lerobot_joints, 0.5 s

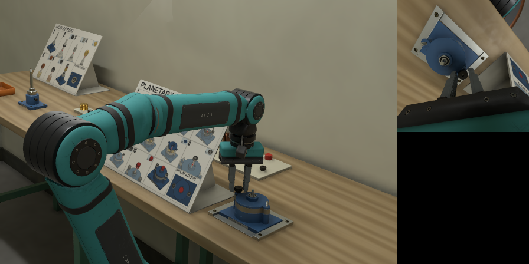R joints 53 -29 127 0 82 -48, 243 -241 80, 0 0 -100, 8 100 0, 27. Base. Camera -1027 165 696, 92 -21 -33, -20 -98 5
{"j1.pos": 52.7, "j2.pos": -28.9, "j3.pos": 126.7, "j4.pos": -0.2, "j5.pos": 82.1, "j6.pos": -48.2, "grip.pos": 24, "forward.pos": 0.0, "left.pos": 0.0, "turn_left.pos": 0.0}

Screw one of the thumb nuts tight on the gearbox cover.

{"j1.pos": 52.8, "j2.pos": -28.8, "j3.pos": 126.6, "j4.pos": -0.2, "j5.pos": 82.1, "j6.pos": -48.8, "grip.pos": 12, "forward.pos": 0.0, "left.pos": -0.2, "turn_left.pos": 0.0}
